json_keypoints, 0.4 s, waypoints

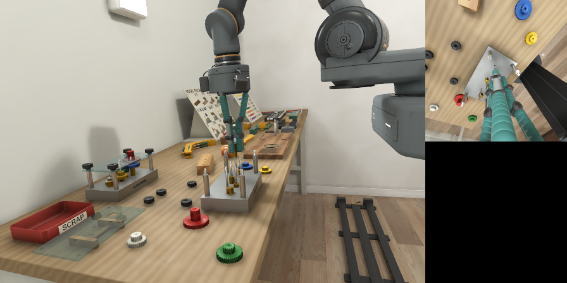R 468 -34 909, 0 0 -100, -24 -97 0, 11. Base. Camera 268 638 1062, 35 -92 -19, -94 -34 -8
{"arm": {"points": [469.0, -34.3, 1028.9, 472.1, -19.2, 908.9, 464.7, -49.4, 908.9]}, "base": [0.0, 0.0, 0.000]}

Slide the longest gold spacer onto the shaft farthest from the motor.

{"arm": {"points": [468.7, -34.1, 1022.6, 470.9, -24.3, 902.6, 466.0, -44.1, 902.6]}}
